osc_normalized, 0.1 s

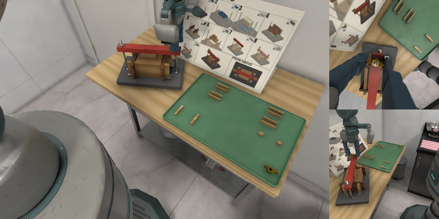R 613 -42 964, 0 0 -100, -99 -14 0, 42. Camera 47 -293 1412, 53 29 -80, 43 -90 -5

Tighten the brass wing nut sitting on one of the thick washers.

[0.000, 0.013, 0.000, -0.002, 0.000, -0.151, 0.21]
